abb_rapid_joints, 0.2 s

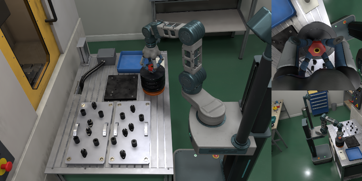R joints 54 -13 -2 117 0 65 -150, 381 -335 181, 0 0 -100, -32 95 0, 48, tips 0 -32 157, 33 0 157, 0 34 157, -33 0 157. Torso joints 590. Base. Camera 304 899 1203, 11 -70 -70, -99 -7 -9
MoveAbsJ [54.4,-12.6,-2.1,117.2,-0.3,64.9,-150.4], vmax, fine, tool0;
g_MoveTo 47.7;
Set_thumb [0.0,-32.3,157.0];
Set_index [33.5,0.0,157.0];
Set_middle [0.0,34.3,156.8];
Set_ring [-33.3,0.0,156.6];
Set_torso [590.2];
Set_base [0.0,0.0,0.0];

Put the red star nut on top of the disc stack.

MoveAbsJ [52.8,-10.1,-2.2,117.6,-0.3,64.7,-140.8], vmax, fine, tool0;
g_MoveTo 32.7;
Set_thumb [0.0,-13.3,149.8];
Set_index [2.8,0.0,142.4];
Set_middle [3.0,4.3,141.7];
Set_ring [-5.6,0.0,143.4];
